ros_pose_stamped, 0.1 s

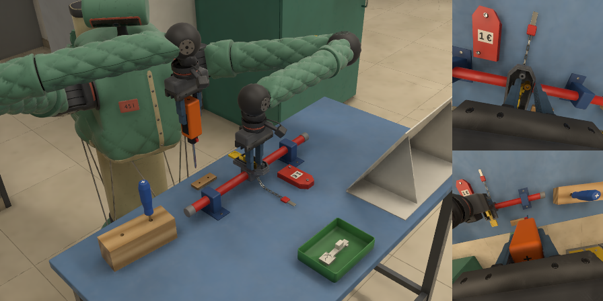R 609 2 290, -1 0 -100, 30 -95 -1, 42. L 640 176 93, 0 -1 -100, 30 -96 1, 27. Base. Camera 1709 -428 959, -75 36 -56, 46 89 -5
right_pose: {position: {x: 0.6090, y: 0.0018, z: 0.2898}, orientation: {x: -0.988, y: -0.151, z: 0.004, w: 0.003}}
right_gripper: {position: 0.0419}
left_pose: {position: {x: 0.6403, y: 0.1758, z: 0.0930}, orientation: {x: 0.989, y: 0.150, z: -0.001, w: 0.003}}
left_gripper: {position: 0.0266}
base: {forward: 0.0000, left: 0.0000, turn_left: 0.000}

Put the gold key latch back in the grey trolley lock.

right_pose: {position: {x: 0.6089, y: 0.0018, z: 0.2907}, orientation: {x: -0.988, y: -0.151, z: 0.004, w: 0.003}}
right_gripper: {position: 0.0318}
left_pose: {position: {x: 0.6402, y: 0.1757, z: 0.0928}, orientation: {x: 0.989, y: 0.149, z: -0.001, w: 0.003}}
left_gripper: {position: 0.0240}
